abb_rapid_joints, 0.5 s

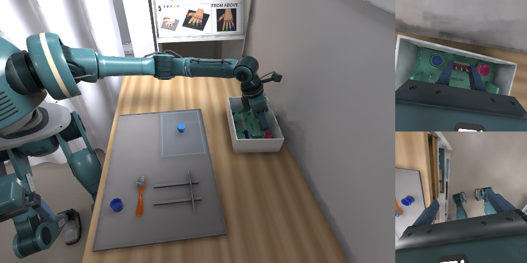R joints 88 5 -78 89 -92 102 -96, 413 54 92, 0 0 -100, 0 -100 0, 110. L joints -12 74 35 66 58 -80 32, 342 775 41, 27 33 -90, 89 -44 11, 37. Torso joints 268. Base. Camera 737 306 565, -62 33 -72, 46 89 1
T_ROB_R: MoveAbsJ [88.4,4.9,-78.0,88.9,-91.9,101.8,-96.4], vmax, fine, tool0;
T_ROB_R: g_MoveTo 110.0;
T_ROB_L: MoveAbsJ [-11.7,73.8,35.5,66.3,58.2,-79.6,31.5], vmax, fine, tool0;
T_ROB_L: g_MoveTo 37.1;
Set_torso [268.4];
Set_base [0.0,0.0,0.0];

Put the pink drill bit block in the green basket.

T_ROB_R: MoveAbsJ [88.5,4.8,-78.0,88.8,-91.8,101.9,-96.4], vmax, fine, tool0;
T_ROB_L: MoveAbsJ [-35.2,100.3,15.3,47.7,104.5,-68.7,27.0], vmax, fine, tool0;
T_ROB_L: g_MoveTo 31.1;
Set_torso [267.4];
Set_base [0.0,-0.1,0.0];
